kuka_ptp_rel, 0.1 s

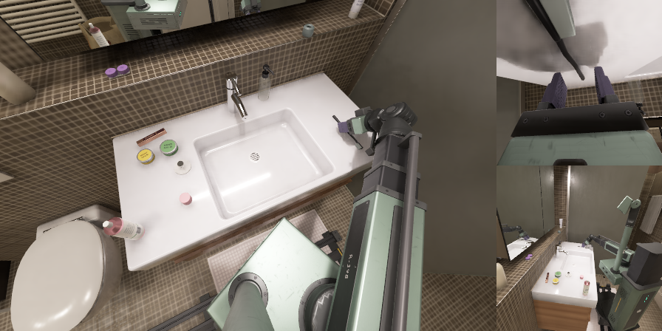R joints -17 53 75 30 -68 -56, 597 256 833, 23 55 -80, -92 39 0, 48. Torso joints 510. Base. Camera 2 214 1372, 34 32 -88, 69 -73 0

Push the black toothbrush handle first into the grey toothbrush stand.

PTP_REL {A1 -0.61, A2 3.0, A3 3.1, A4 -1.62, A5 -0.57, A6 1.03}
GRIP(26.1)
